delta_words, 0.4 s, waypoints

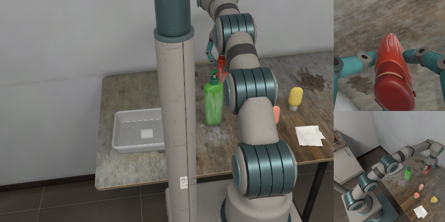R 192 756 1247, 0 100 -1, -71 -1 -70, 41, tips 0 -29 178, 29 17 178, -24 14 176. Camera 902, -4 62 78, 100 6 0

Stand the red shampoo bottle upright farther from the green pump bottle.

R left 2 down 27 away 4 tipaway 0 close 15t500511496i486488492m507499498
